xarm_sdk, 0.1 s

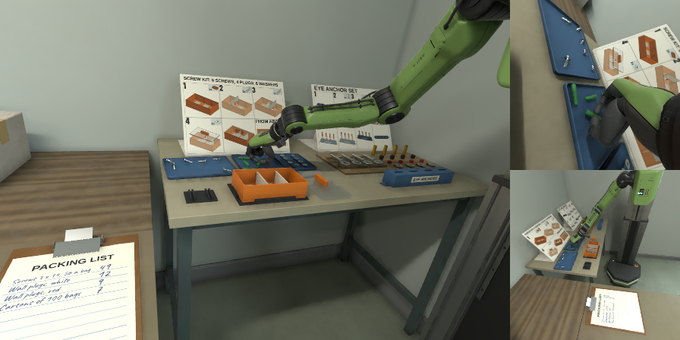R 401 -530 814, -16 -29 -94, 79 -61 6, 0, tips 17 36 106, 19 55 108, 7 43 68, -10 40 60. Base. Camera 608 359 1156, -20 -91 -37, -98 17 11
arm.set_servo_cartesian([401.1, -529.9, 813.7, 176.6, 19.0, 51.5])
arm.set_gripper_position(0)
arm.move_thumb(17.4, 35.6, 105.8)
arm.move_index(18.7, 55.2, 107.5)
arm.move_middle(6.6, 43.3, 67.8)
arm.move_ring(-9.9, 40.4, 59.7)
base.move(0.0, 0.0, 0.0)

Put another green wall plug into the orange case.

arm.set_servo_cartesian([401.1, -530.0, 815.1, 176.6, 19.3, 51.6])
arm.set_gripper_position(2)
arm.move_thumb(17.2, 37.4, 105.3)
arm.move_index(18.7, 52.2, 106.5)
arm.move_middle(6.6, 44.3, 66.8)
arm.move_ring(-9.9, 41.2, 59.3)
base.move(-0.2, 0.0, 0.0)
